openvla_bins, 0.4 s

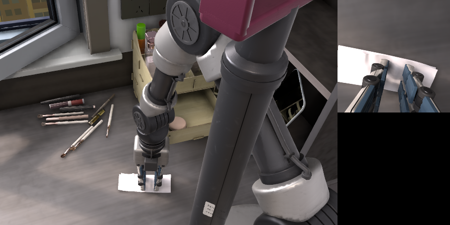R -51 183 971, -7 70 71, 100 5 5, 24. Camera 845, 7 -70 -71

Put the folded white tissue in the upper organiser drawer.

128 128 128 128 128 128 29
